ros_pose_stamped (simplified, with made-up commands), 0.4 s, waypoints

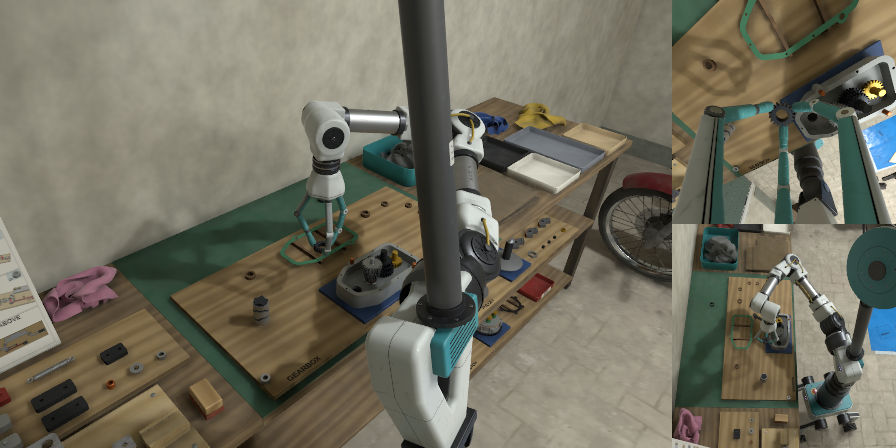R 433 -240 143, 1 1 -100, -97 -26 -1, 32, tips 0 -24 199, 17 10 199, -21 11 199. Base. Camera -107 584 872, 43 -70 -56, -84 -54 3
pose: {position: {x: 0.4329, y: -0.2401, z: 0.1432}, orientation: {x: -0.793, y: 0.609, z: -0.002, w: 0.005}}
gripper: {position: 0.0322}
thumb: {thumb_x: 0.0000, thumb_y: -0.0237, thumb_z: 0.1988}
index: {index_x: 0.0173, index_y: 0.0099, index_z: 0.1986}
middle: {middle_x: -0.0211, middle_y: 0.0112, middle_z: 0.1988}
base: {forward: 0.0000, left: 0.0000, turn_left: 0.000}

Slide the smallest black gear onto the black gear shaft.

pose: {position: {x: 0.3329, y: -0.3345, z: 0.1428}, orientation: {x: -0.793, y: 0.609, z: 0.005, w: 0.011}}
gripper: {position: 0.0173}
thumb: {thumb_x: -0.0010, thumb_y: -0.0028, thumb_z: 0.1919}
index: {index_x: 0.0031, index_y: -0.0020, index_z: 0.1927}
middle: {middle_x: 0.0026, middle_y: -0.0079, middle_z: 0.1887}
base: {forward: 0.0000, left: 0.0001, turn_left: 0.000}
